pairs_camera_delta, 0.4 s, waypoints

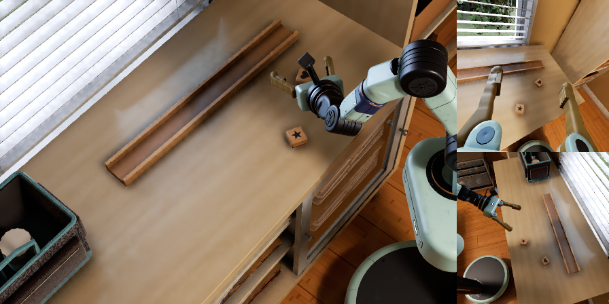R 151 -163 1551, -25 -48 84, 95 -28 12, 100. Camera 1510, -5 -54 -84

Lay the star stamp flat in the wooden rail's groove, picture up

position x=+5 y=+57 z=+89
